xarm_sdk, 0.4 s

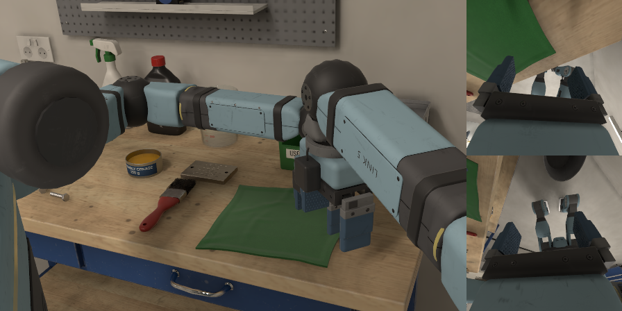R 509 52 1139, 0 0 -100, 0 -100 0, 94. L 607 279 997, -1 -2 -100, 11 -99 2, 94. Camera 199 -507 1536, 28 86 -43, 94 -34 -7
right.set_servo_cartesian([508.8, 51.7, 1138.5, 180.0, 0.0, 0.0])
right.set_gripper_position(850)
left.set_servo_cartesian([606.9, 278.6, 997.3, 178.7, 0.8, 6.1])
left.set_gripper_position(850)

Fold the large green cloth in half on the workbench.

right.set_servo_cartesian([508.7, 51.8, 1138.2, 180.0, 0.0, 0.0])
left.set_servo_cartesian([611.0, 269.8, 998.6, 179.9, 0.0, 5.8])
